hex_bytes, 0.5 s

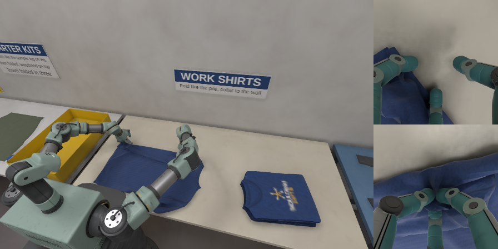R -52 1007 807, 0 100 0, 35 0 -94, 4, tips 0 -10 147, 7 4 148, -9 4 148. L -487 1017 999, 11 91 41, 23 -42 88, 49, tips 0 32 146, 28 -17 147, -29 -16 147. Base. Camera 1045, -3 66 75, 100 4 0

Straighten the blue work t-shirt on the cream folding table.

7EE8117AA800800800E53800800800800800800800800800800800800800800800A73800800800800800800800800800800800800
